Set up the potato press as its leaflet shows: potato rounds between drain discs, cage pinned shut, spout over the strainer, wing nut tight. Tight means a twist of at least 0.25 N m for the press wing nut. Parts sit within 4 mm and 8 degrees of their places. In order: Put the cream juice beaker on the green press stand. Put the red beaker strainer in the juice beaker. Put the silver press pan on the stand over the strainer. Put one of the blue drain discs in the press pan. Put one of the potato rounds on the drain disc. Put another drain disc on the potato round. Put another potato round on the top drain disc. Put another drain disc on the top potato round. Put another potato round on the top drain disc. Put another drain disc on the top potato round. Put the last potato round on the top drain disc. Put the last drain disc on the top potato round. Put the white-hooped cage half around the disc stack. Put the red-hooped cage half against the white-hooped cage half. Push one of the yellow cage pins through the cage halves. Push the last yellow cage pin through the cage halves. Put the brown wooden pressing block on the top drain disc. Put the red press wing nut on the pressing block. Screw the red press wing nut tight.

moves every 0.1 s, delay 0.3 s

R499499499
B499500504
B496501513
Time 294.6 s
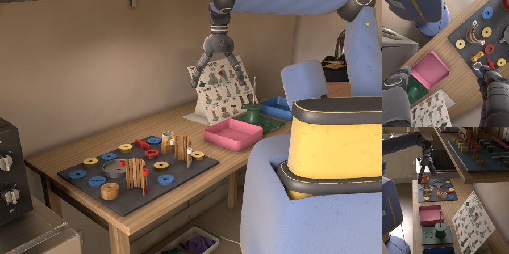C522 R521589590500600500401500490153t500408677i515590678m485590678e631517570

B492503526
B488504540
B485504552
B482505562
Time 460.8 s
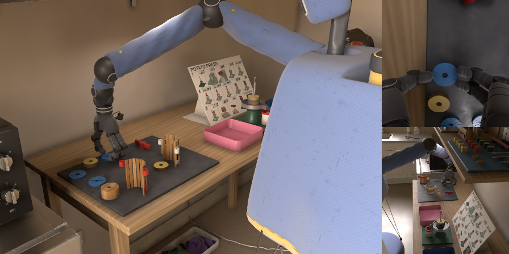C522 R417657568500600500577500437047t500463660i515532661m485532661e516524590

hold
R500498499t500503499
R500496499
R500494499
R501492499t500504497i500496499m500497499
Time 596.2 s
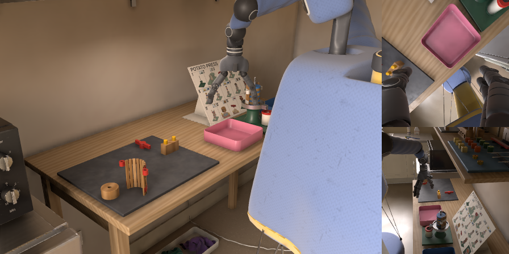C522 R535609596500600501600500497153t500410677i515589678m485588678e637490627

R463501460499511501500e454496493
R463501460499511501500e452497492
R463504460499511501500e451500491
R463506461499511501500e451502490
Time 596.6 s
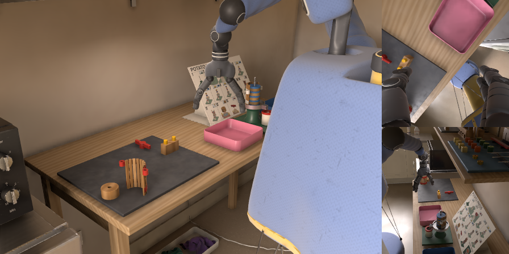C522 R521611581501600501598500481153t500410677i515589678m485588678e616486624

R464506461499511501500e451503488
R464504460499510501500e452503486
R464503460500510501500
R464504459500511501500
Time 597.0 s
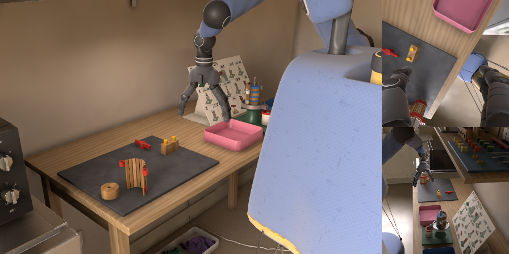C522 R506613565500600501594500466153t500410677i515589678m485588678e594484619

R464502460500511500500e455506481
R463501460499511500500e456505478
R463502460499510501500e457506477
R464505461500510501500e457508478
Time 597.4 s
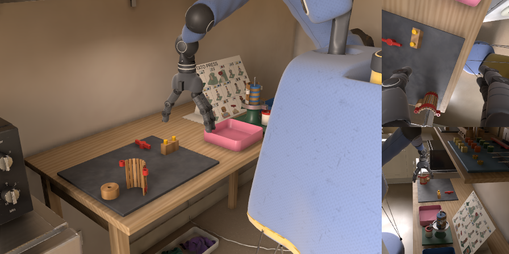C522 R491614548500600501587500451153t500410677i515589678m485588678e574485611

R464507461500510501500e457511476
R463508462500509501500e459512475
R464507462500508501500e461512473
R466505461500508501500e463511472
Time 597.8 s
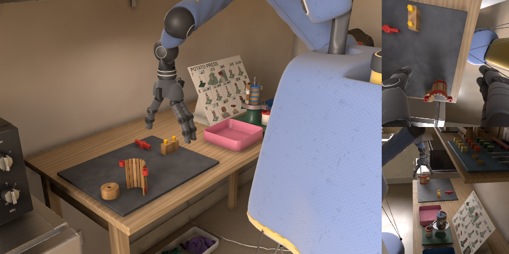C522 R476616532501600500579500439153t500410677i515589678m485588678e555487600

R470506464500507501500e467512474
R474509468500506501500e471513478
R481512477e477513485
R489512485e484511492
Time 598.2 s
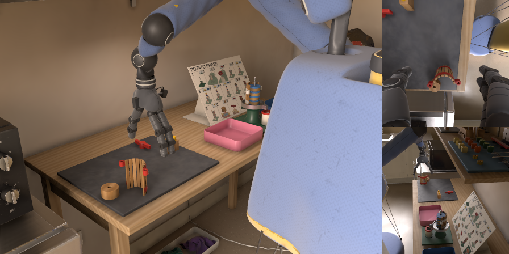C522 R461619517501600501571500430153t500410677i515589678m485588678e538491587

R495508493e492507498
Re498504501
hold
hold
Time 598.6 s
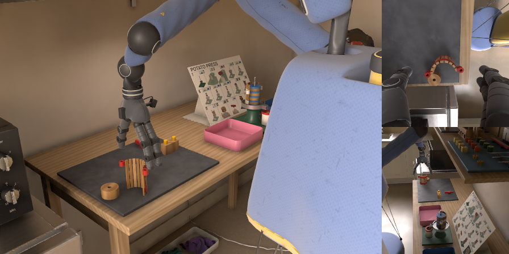C522 R454624508500600501568500427153t500410677i515589678m485588678e528495579

R501499499500501500500
hold
R501499499500500500500
hold
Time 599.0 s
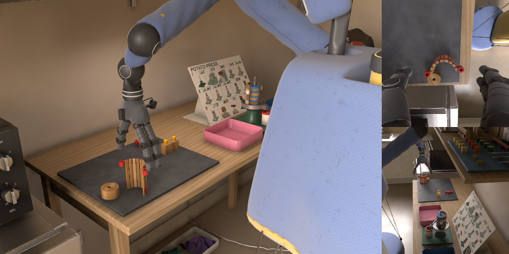C522 R454624508500600500568500427153t500410677i515589678m485588678e527496579

Rt500504500i500496500m500496500
R500501498t500512500i500488500m500488500
R500504498i500488500
R500507498500501500500t500510500i500489500m500489500
R501509498t500506500i500489500m500489500
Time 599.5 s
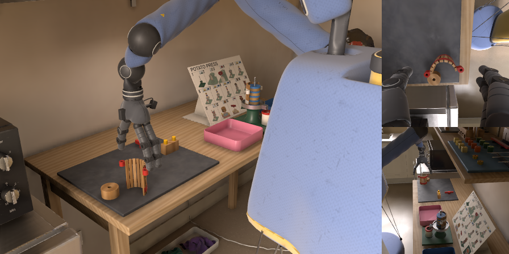C522 R454624508500600500568500426151t500413677i515586678m485586678e527496579

R501511498t500505500i500491500m500491500
R501511498t500505500i500496500m500496500
R500510498t500503500i500501500m500501500
R500509499t500499500i500497500m500497500
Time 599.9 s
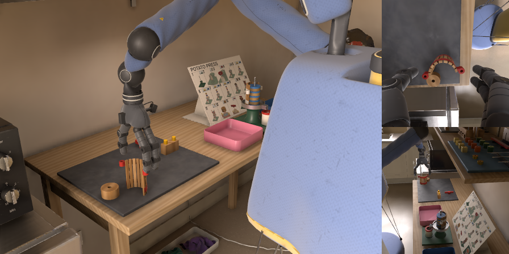C522 R454628508500600500567500426123t500425677i515571678m485571678e526498580

R500507499t500499500i500498500m500498500
R500505500i500501500m500501500
Rt500505500i500498500m500498500
Rt500504500i500499500m500499500
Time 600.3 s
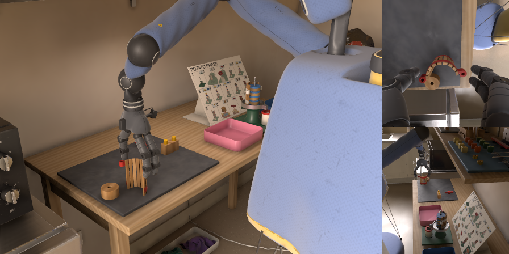C522 R454632507500600500567500426118t500428677i515568678m485568678e524501580

Rt500503500m500499500
Rt500505500i500496500m500496500
Rt500500499i500499500m500499500
Rt500503500i500497500m500497500
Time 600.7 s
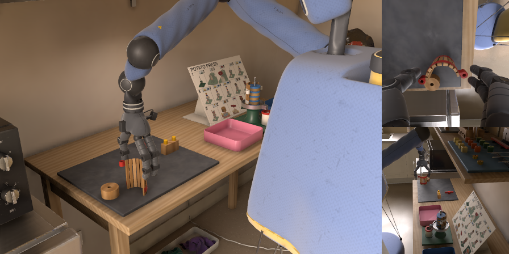C522 R454633507500600500567500426113t500431677i515566678m485567678e523502580

Rt500498500i500502500m500502500
Rt500499500
hold
hold
R501499499
R501500500
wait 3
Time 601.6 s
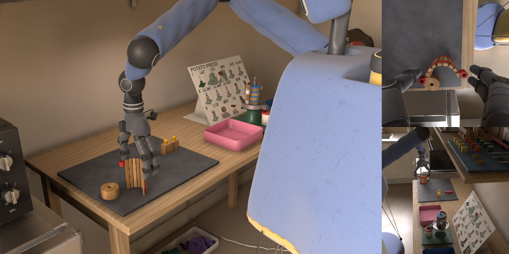C522 R454633507500600500567500426112t500432677i515566678m485566678e523502580

hold
R501499500500499500500
R501500501
hold
R500499499
hold
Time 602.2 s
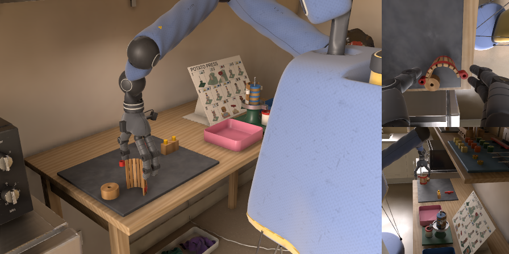C522 R454634508500600500568500426112t500432677i515566678m485566678e524502580

hold
hold
Rt500509500i500493500m500493500
Rt500513500i500489500m500489500
Ri500489500m500489500
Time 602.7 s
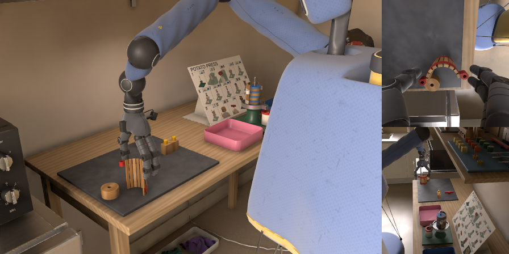C522 R454634508500600500568500426112t500432677i515566678m485566678e524502581

Ri500489500m500489500
Rt500503500i500496500m500496500
Rt500503500i500495500m500495500
Rt500494500i500499500m500499500
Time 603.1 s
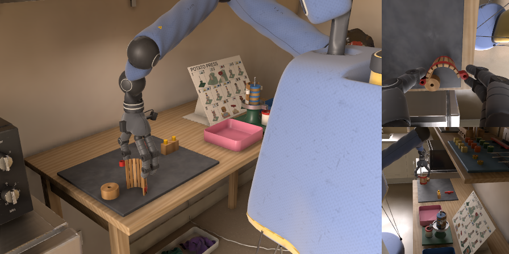C522 R454634508500600500568500426090t500444677i515556678m485556678e524502581

Rt500497500i500497500m500497500
Rt500501500i500495500m500495500
Rt500504500
Rt500507499i500493499m500493499
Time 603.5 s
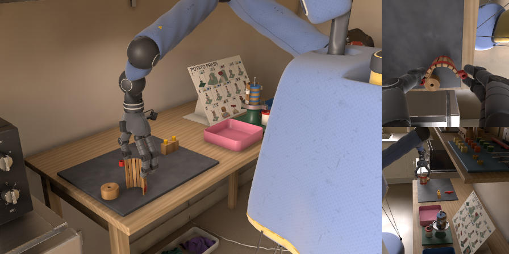C522 R454634508500600500568500426088t500443677i515552678m485552678e524502581

Rt500507499m500493499
Ri500494499
Rt500508500i500494500m500493500
hold
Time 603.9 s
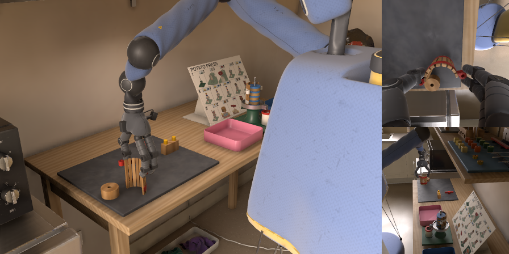C522 R454634508500600500568500426083t500443677i515548678m485549678e524502581

hold
Ri500497500m500492499
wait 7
R500497499
R501495499
R501494499e502496499
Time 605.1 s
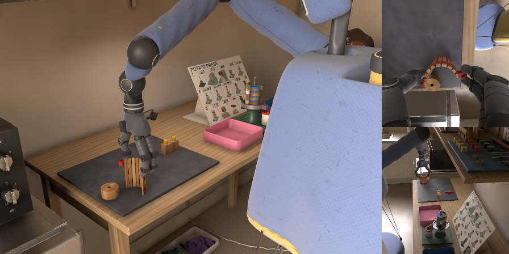C522 R454634508500600500568500426081t500444676i515546678m485549678e524502581

R500495500e502496499
hold
hold
hold
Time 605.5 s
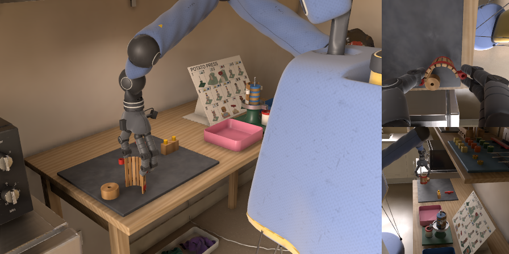C522 R454632508500600500568500426081t500444676i515546678m485549678e524501580

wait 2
R501494499
R502489499500501500500
R503483501
R503478502500502500500
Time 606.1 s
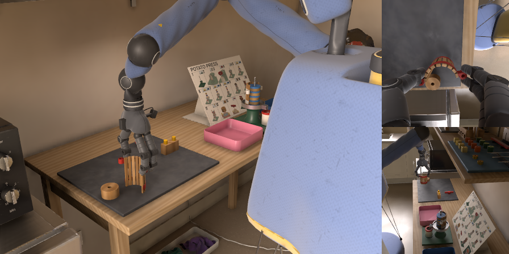C522 R454632508500600500568500426081t500444676i515546678m485549678e524500580

R504473506500503500500
R508472510500505500500
R517479520500508500500e523489517
R526487529501512500500e528493527
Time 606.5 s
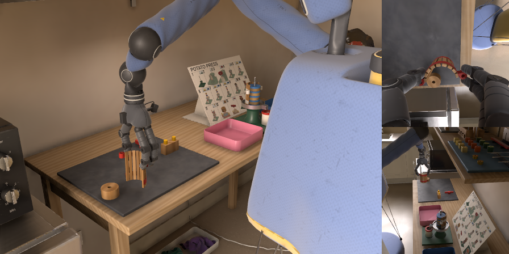C522 R455626509500600500566500425081t500444676i515546678m485549678e527497581

R532493534500515499500e530498533
R533494534500515499500e531500534
R533494534500515499500e533500533
R532494533500514499500e534500531
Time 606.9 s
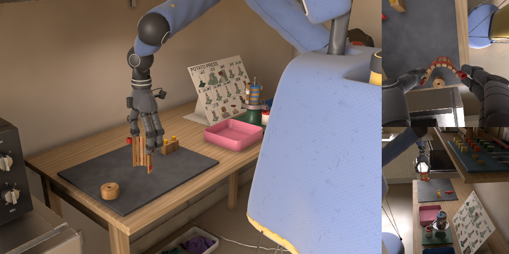C522 R461618517499600500557501418081t500444676i515546678m485549678e537492588

R532494534500514499500e536501530
R532494534501515499500e537501529
R532495535501515499500e539502528
R532495536501515499500e540502527
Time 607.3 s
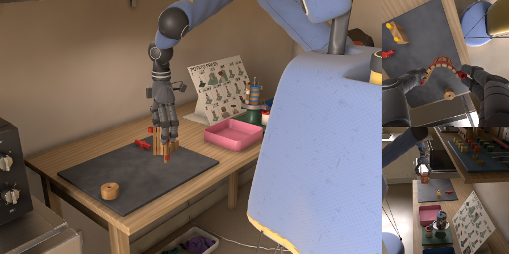C522 R474615532499600499538500408081t500444676i515546678m485549678e551492603

R532495535500515499500e541503526
R532494534500515499500e542503524
R531494534501514499500e543503521
R531494534501514499500e544504519
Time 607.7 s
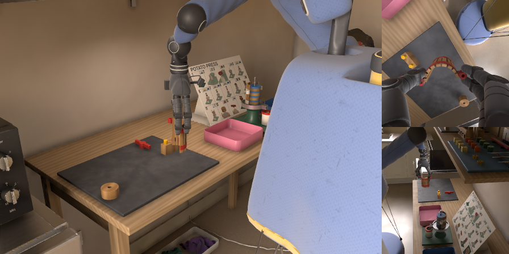C522 R488614547499600500518500402081t500444676i515546678m485549678e568493615

R531493535501515499500e546505519
R531493535500515499500e546505518
R531494534500514499500e546506516
R531495534501514499500e546507514
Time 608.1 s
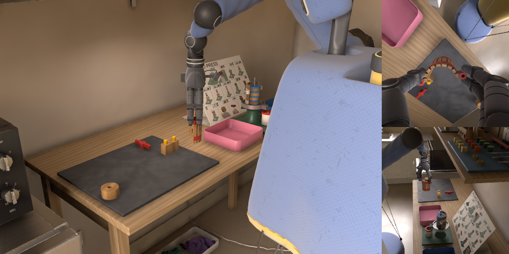C522 R501612562500600500497500400081t500444676i515546678m485549678e587494624

R531495532501515499500e546505510
R531493531501515500500e548492500
R530493533501514500500e548492498
R529494536501513499500e547502502
